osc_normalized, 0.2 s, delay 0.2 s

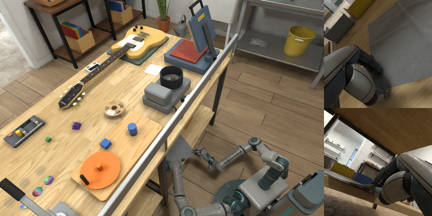R 562 103 237, 81 39 -44, 48 0 88, 0, tips 16 42 122, 24 51 120, 6 50 124, -8 29 64, -17 31 56. L 569 358 235, -1 0 -100, -97 -24 1, 30, tips 15 -25 122, 24 -70 123, 6 -70 123, -9 -31 78, -19 -32 71. Camera -66 728 1782, 58 -32 -75, -53 -85 -4

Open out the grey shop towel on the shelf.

[0.000, 0.000, 0.000, 0.000, 0.000, 0.000, 0.99, 0.000, 0.000, 0.000, 0.000, 0.000, 0.000, 0.000, 0.000, 0.000, 0.000, 0.000, 0.000, 0.000, 0.000, 0.000, -0.003, 0.000, 0.001, 0.000, 0.000, 0.000, 0.55, -0.002, 0.008, 0.005, 0.002, 0.010, 0.000, 0.000, 0.009, 0.002, 0.000, 0.000, 0.000, 0.000, 0.000, 0.000]
